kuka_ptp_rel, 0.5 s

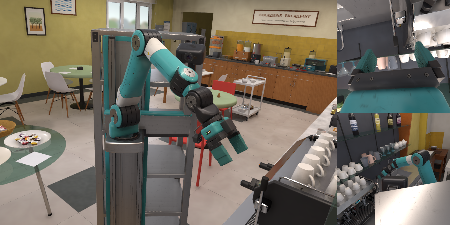R joints -33 19 105 -9 12 -7, 674 229 416, 50 50 -71, -71 71 0, 94. Torso joints 917. Camera 1332 -46 761, -94 11 -32, 10 99 6

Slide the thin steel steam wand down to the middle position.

END
